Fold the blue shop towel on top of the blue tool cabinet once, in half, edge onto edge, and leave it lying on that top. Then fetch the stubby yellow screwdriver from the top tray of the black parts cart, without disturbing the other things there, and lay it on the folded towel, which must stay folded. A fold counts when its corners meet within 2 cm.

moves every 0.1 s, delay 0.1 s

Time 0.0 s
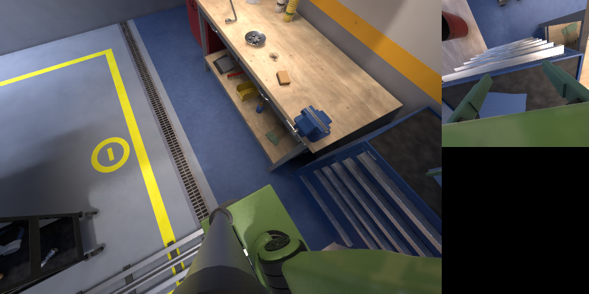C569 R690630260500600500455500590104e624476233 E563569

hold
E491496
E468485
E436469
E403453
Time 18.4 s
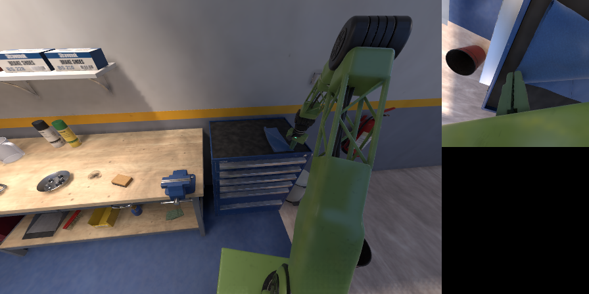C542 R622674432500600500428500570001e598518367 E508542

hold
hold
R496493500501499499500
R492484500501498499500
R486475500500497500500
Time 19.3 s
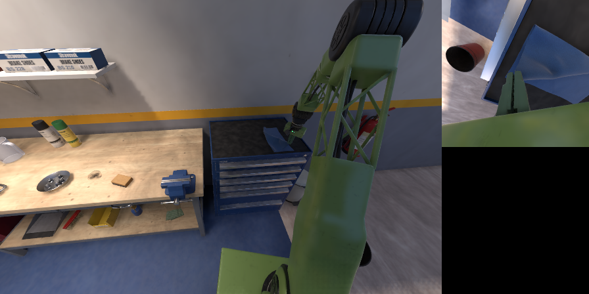C542 R614660432501600501424500565001e590509360 E508542

R479473500500495500500
R483476499499496500500
R488481499499497500500
R496487500
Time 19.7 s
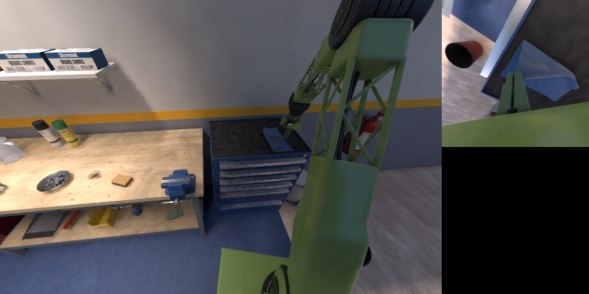C542 R605648432501600500419500558001e583502354 E508542

R505492500
R511502501
R513511502500501501500
R515519502500503501500
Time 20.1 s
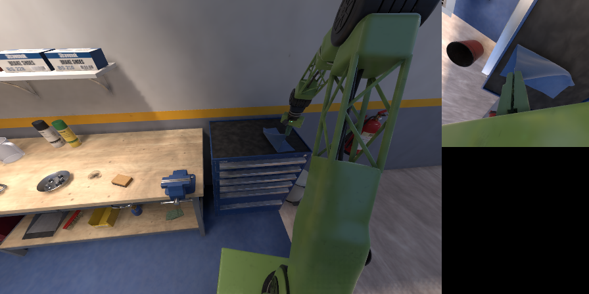C542 R606645432501600500418501557001e583501352 E508542

R516523501500504500500
R516526500500504499500
R515527500501504500500
R515526501501504500500
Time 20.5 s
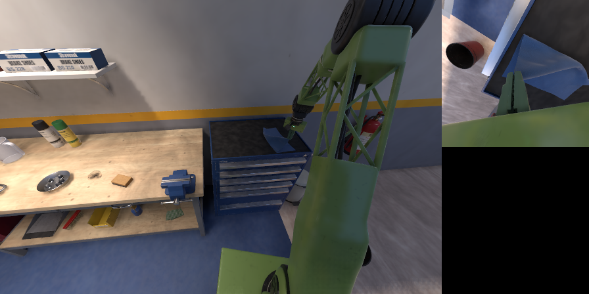C542 R613655432500600500421500561001e589507358 E508542

R514524501500503500500
R513523502500502500500
R513522501500502500500
R510517501
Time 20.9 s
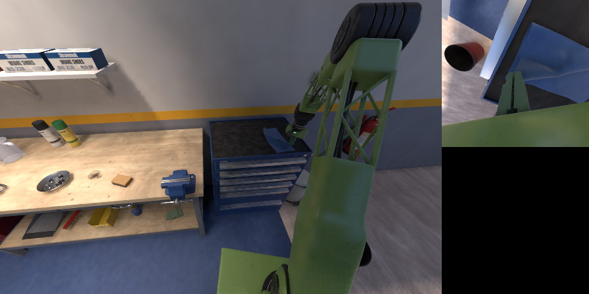C542 R619666433500600500424500565001e595513363 E508542

R507511501500501499500
R503506500
R501502499500501500500
hold
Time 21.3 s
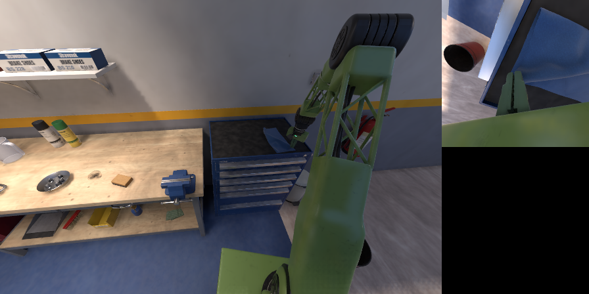C542 R622672433501600500425500566001e597517366 E508542

hold
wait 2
R503503501500499500500
R507506501500497500500
R511509501500497500500
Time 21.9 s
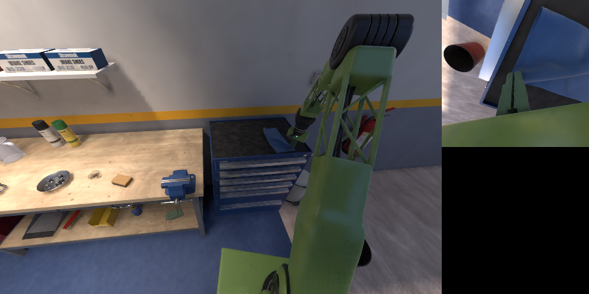C542 R623672433500600500425500566001e598517367 E508542

R512510501500497500500
R511510501500498500500
R510509502500499500510
R507506502500499500505
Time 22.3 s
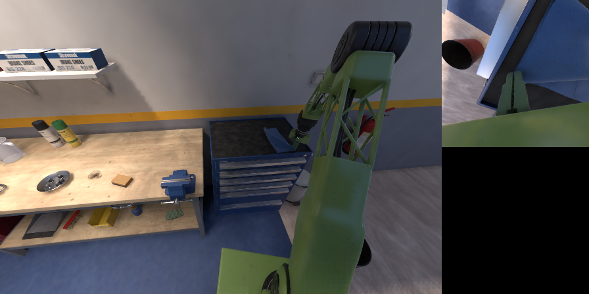C542 R628676433500600500422500562001e602521368 E508542

R505503501500500500512
R502500500
R500498500500500500516
hold
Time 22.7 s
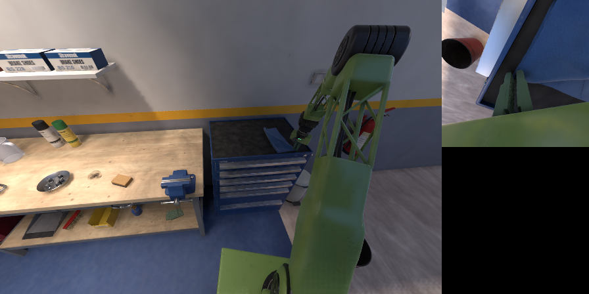C542 R630678434500600500422500562013e604522369 E508542

R500499500
R500499500
R500499500
hold
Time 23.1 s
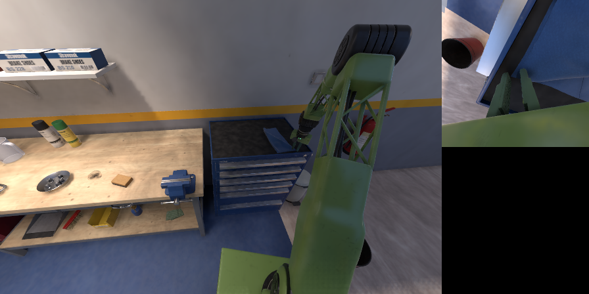C542 R630677434500600500422500562019e603522369 E508542

hold
R500496500
R500491500
R499483501500499500500
R498478503500497500500
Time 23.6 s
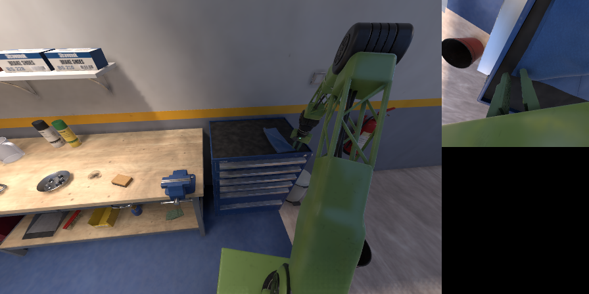C542 R630675434500600500422500562019e603521368 E508542

R496476505500493500500
R494477507500490500500
R494482507500492500500
R496490505500494500500
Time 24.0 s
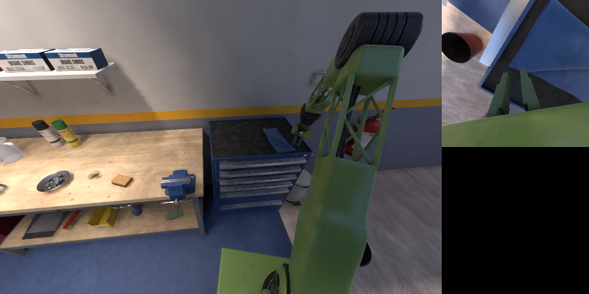C542 R628665436500600500416500554019e600516364 E508542

R499496503
hold
hold
hold
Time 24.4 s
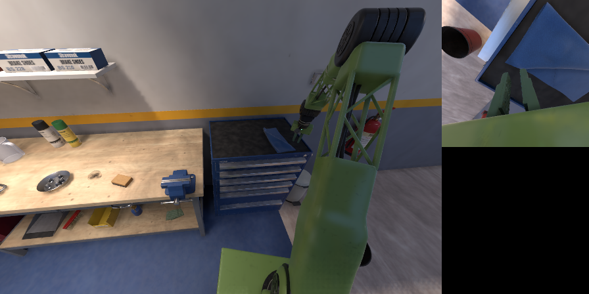C542 R627662437500600500413500549019e599515363 E508542

R498501505500497500500
R497502512500494500500
R494504521500489500500
R492505528500485501500
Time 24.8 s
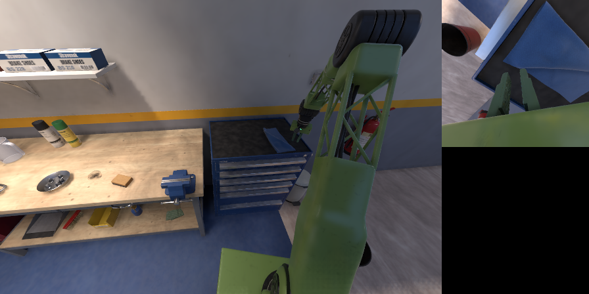C542 R627662440500600500411500545019e598516365 E508542

R491506534500483500500
R492506535500482500500
R491506535500481500500
R491505535500482500500
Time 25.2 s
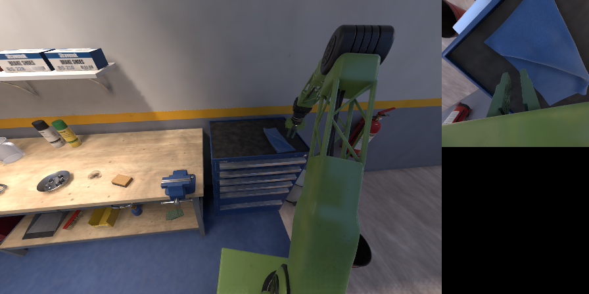C542 R623665454500600500402500521019e596523373 E508542

R491505534500483500500
R492506531501484500500
R494504523501487500500
R496503514500492500500
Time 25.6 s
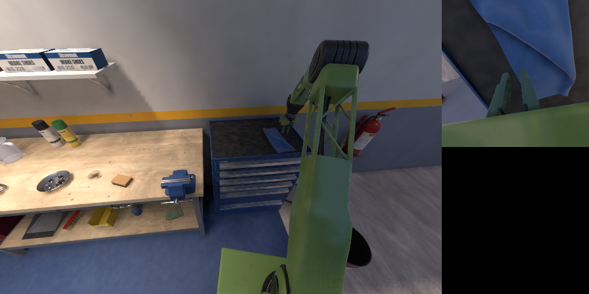C542 R619667469500600500400500494019e594532382 E508542

hold
R500500502501499500500
hold
hold
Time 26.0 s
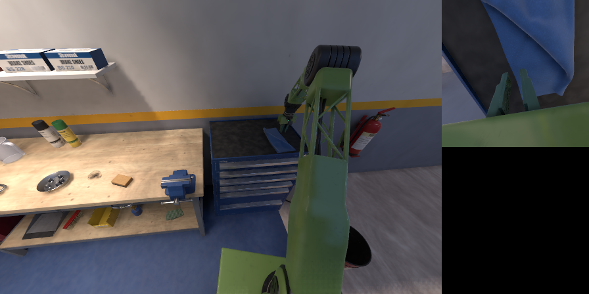C542 R618668473500600500401500487019e593535384 E508542

R500502500500504500500
R500503499500509500500
R500505498500514500500
R500506498500517500500
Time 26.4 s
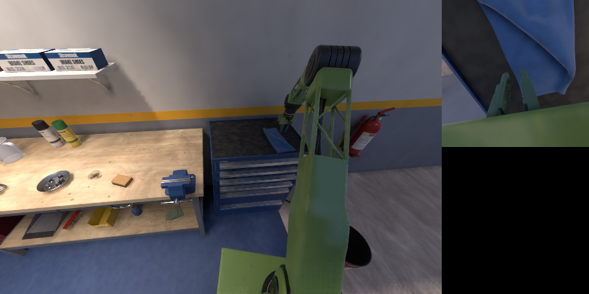C542 R618669473500600500400500493019e593535384 E508542

R500507498500518500500
R500508498500518500500
R500509498500516501500
R500511498500513502500
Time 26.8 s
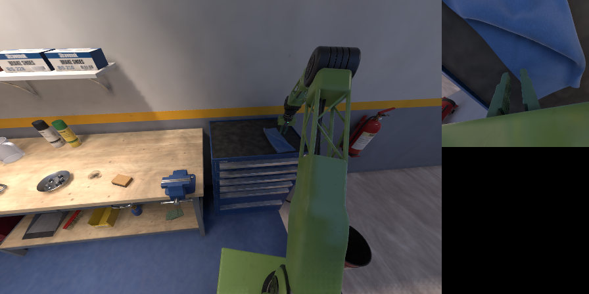C542 R618671472500600500402500520019e593536385 E508542

R500512499501507503500
R501510500501502503500
R501505500
hold
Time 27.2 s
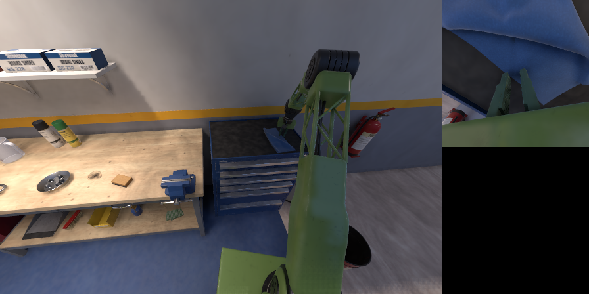C542 R618676471496600501405496532019e595538386 E508542

R499500500
hold
hold
R500502500
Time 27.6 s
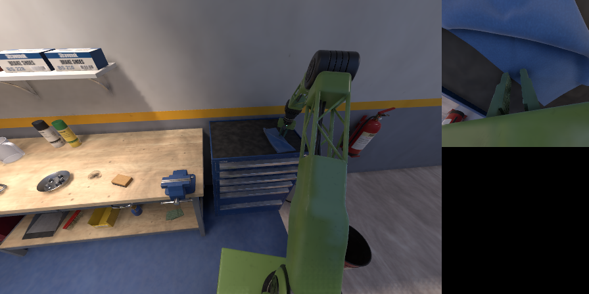C542 R618677471496600501405496532019e596539386 E508542

R500504500
R500505500
R500504500
R500504500
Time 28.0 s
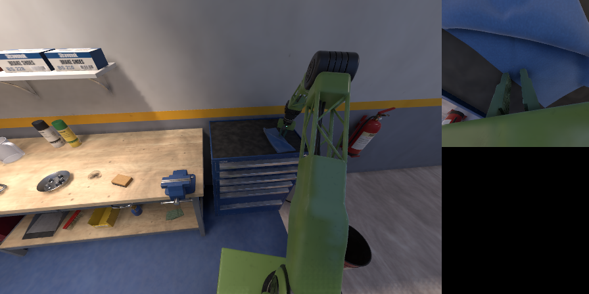C542 R618678471496600501405496532019e596539387 E508542

R500500500
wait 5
R500501500
R500502500500500500496
R499502500
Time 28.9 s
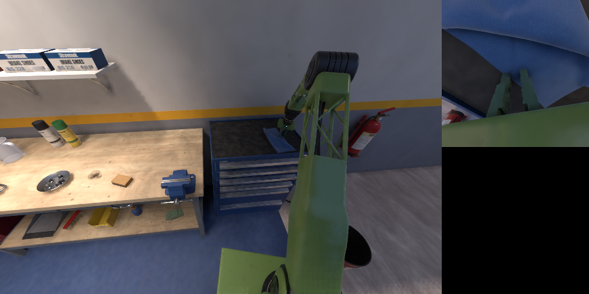C542 R618678471496600501405496532019e596539387 E508542

R498502501500500500492
R498502501
R498502501500500500497
hold
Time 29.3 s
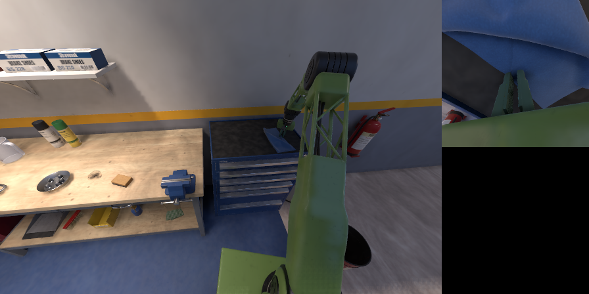C542 R618679471496600501405496532010e595540387 E508542

R498502501500500500495
hold
R498502500
R499502500
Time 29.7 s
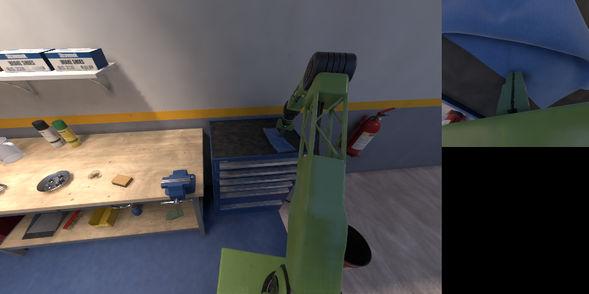C542 R617679472496600501405496532001e595540387 E508542

hold
hold
R498498501
R497493501
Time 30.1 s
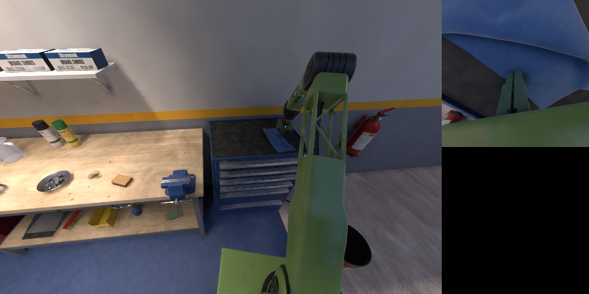C542 R616679472496600501405496532001e595540387 E508542

R497490501
R497490501
R498494501
hold
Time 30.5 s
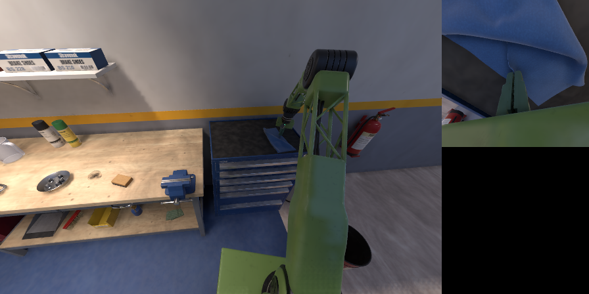C542 R615675472496600501405496532001e594538386 E508542

hold
hold
R501496501500497499500
R501490503500493498500
R498484507500488498500
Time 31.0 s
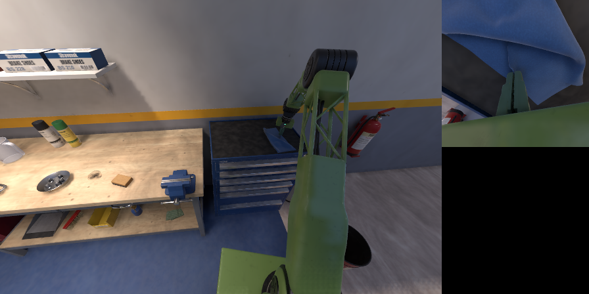C542 R615674472496600501405496530001e593537386 E508542

R496482511499484498500
R492483514499482498500
R488485517500482499500
R488488519500482500500
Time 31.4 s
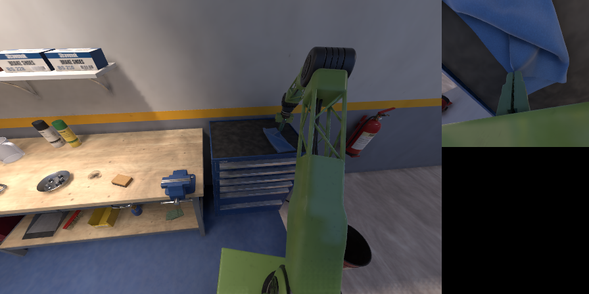C542 R613667477499600500400499508001e590536386 E508542

R490493520500481500500
R493499522500481500500
R497503523500482500500
R502510523500482500500
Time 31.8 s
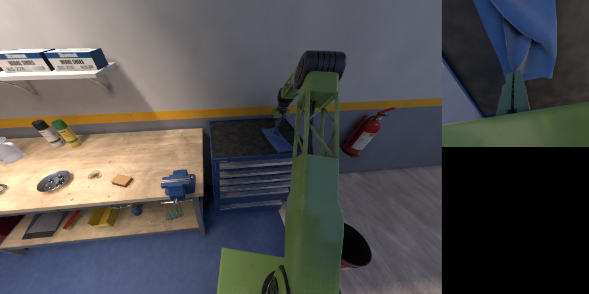C542 R609663486500600500402500479001e587540390 E508542

R505515522501483500500
R508518518501485500500
R510519515500487500500
R508516510500491500500
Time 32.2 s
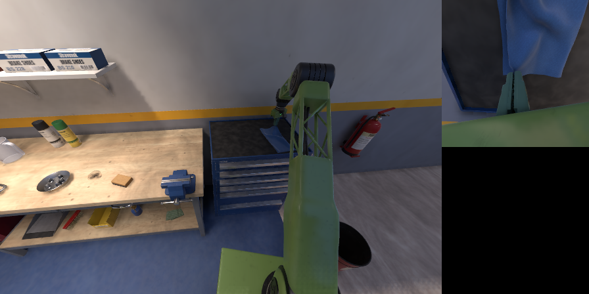C542 R611669495500600500411500455001e588551396 E508542

R505511507501494500500
R503505503
hold
hold
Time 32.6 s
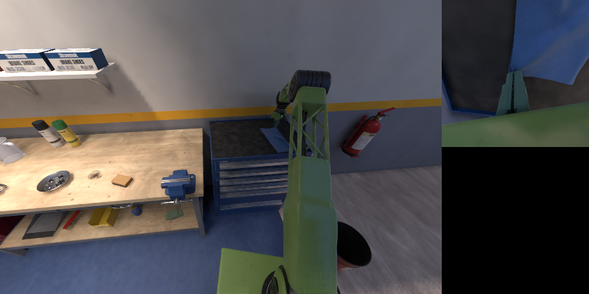C542 R613674499499600500416499446001e590557399 E508542

hold
hold
R502503502
R504505504
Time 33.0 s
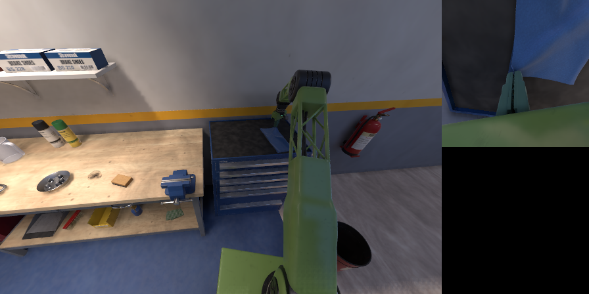C542 R614674499500600500416500446001e590557399 E508542

R505508507
R505509507500500500510
R504507505500500500507
R502502502500500500511
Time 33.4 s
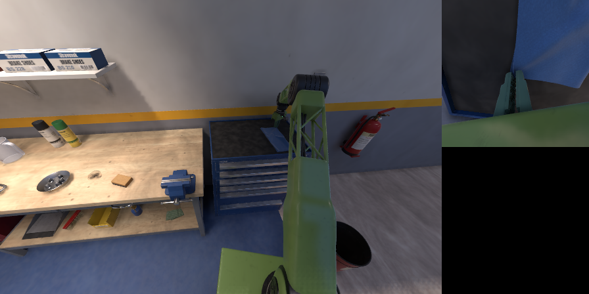C542 R616678501499600500416500446010e592561401 E508542

R500498500
R500499500500500500511
R500499500
R500498500
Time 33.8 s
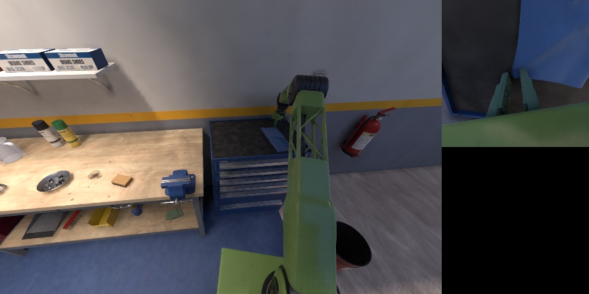C542 R616678502499600500416500446020e592562402 E508542

hold
hold
hold
R500497500
R500492500
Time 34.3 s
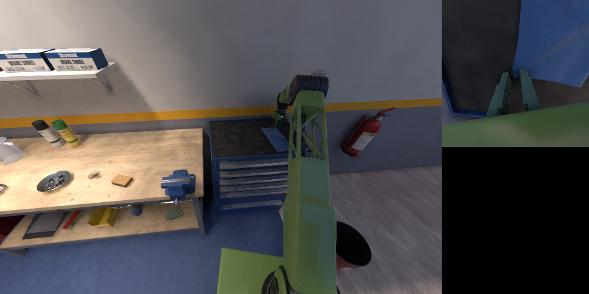C542 R616677502499600500416500446020e592562402 E508542

R500486499
R500481499500502500509
R501478499500505500500
R502479498500508500515
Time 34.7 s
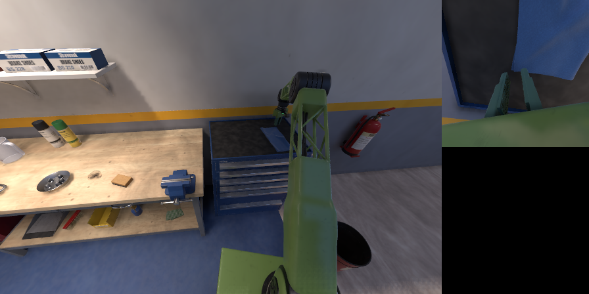C542 R616670502500600500414500448028e592558400 E508542

R502481497500510499500
R502483497500510499506
R501489498499508500500
R501494498499506500500
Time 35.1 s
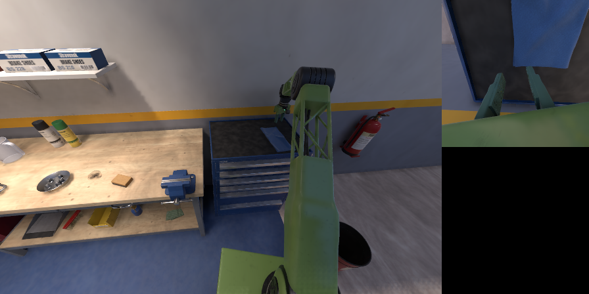C542 R617662500500600500408500461042e591553397 E508542

R500498499500503500500
hold
hold
hold
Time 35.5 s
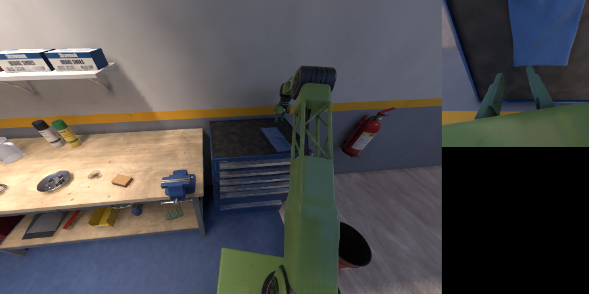C542 R617661500500600500406500465042e591552397 E508542

R500498493500501500503
R500496485500503500509
R500492472500506500500
R500491461500508500508
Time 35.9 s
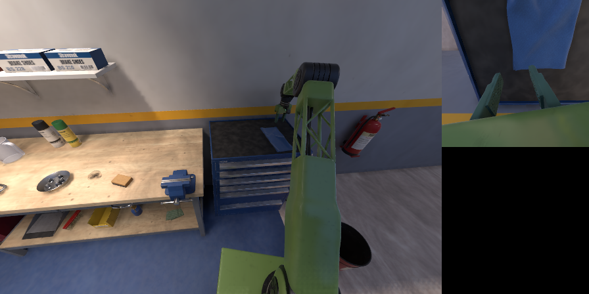C542 R617660495500600500405500468051e591549395 E508542

R500489454500509500500
R499488452500510500509
R499488452500510500500
R499488451499510500509
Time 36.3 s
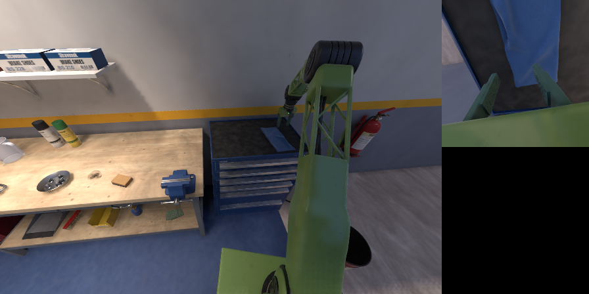C542 R617655475501600501402501482067e591532382 E508542

R500489451499510501500
R500489452500510501509
R500488451500510500500
R499488451499510500508
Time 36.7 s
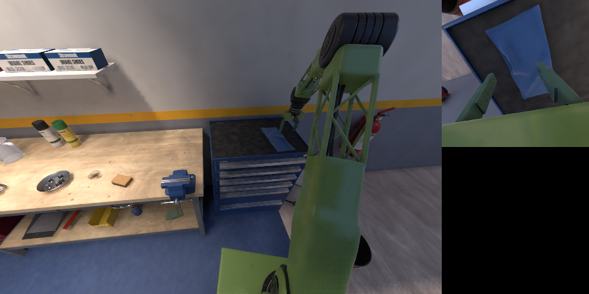C542 R617650453500600501400500498083e590516368 E508542

R499489454499509500500
R499490459499508500503
R499492469499506500500
R500496481499504500500
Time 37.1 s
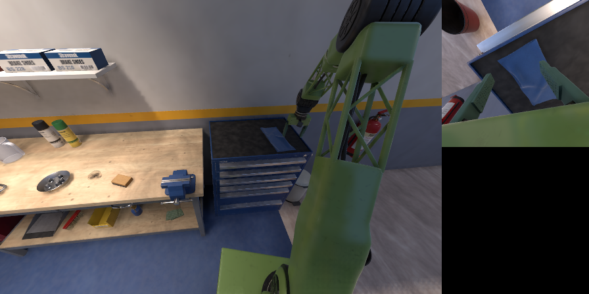C542 R616646434500600501401500511093e589504354 E508542

R501499492
R500499498
hold
hold
R502503501500503500496
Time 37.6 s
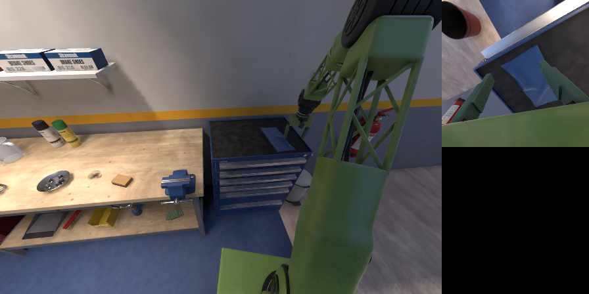C542 R616645430500600500401500514093e589502351 E508542

R504507502500506500484
R506512504500509501500
R508515506500513500480
R509518507500516500500
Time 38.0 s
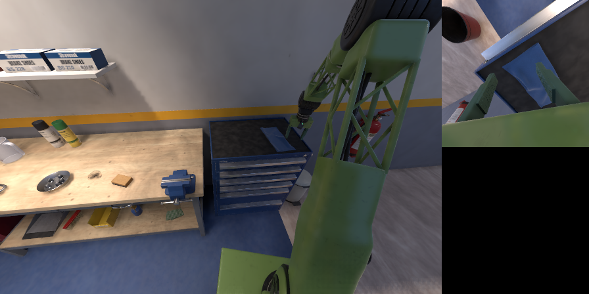C542 R618648431500600500402500522077e591504353 E508542

R509520507500517500480
R511520507500517500500
R511519507501517500480
R511520507501517500500
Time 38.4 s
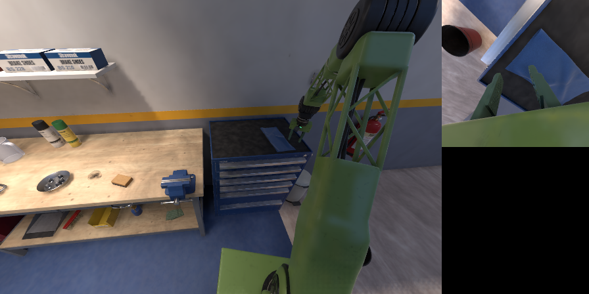C542 R622656434500600500411500546050e595510359 E508542

R510520507500517500481
R509519507500517500500
R509516507500515500491
R507512504500511500500
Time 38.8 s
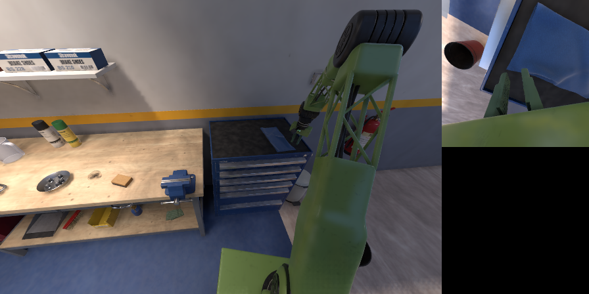C542 R627665437500600500427500568024e599516365 E508542

R504508503500506500500
R501503501500503500500
hold
hold
